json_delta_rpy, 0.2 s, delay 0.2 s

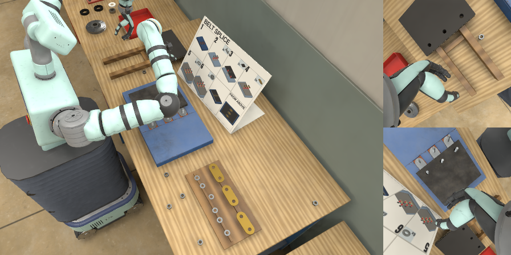R 545 -56 1011, 76 1 -65, -65 -2 -76, 38, tips 13 14 104, 18 64 105, 4 65 105. L 441 269 973, -77 -8 -63, -63 -7 77, 38, tips 13 -14 104, 18 -65 106, 3 -65 105. Base. Camera 167 -882 1887, 28 48 -83, 87 -50 0

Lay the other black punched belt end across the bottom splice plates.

{"right": {"position": {"x": 9.5, "y": 28.9, "z": -11.0}, "rotation": {"roll": 0.0, "pitch": 0.1, "yaw": 13.0}}, "left": {"position": {"x": 40.8, "y": 4.2, "z": -5.8}, "rotation": {"roll": 0.2, "pitch": 0.3, "yaw": 13.9}}}
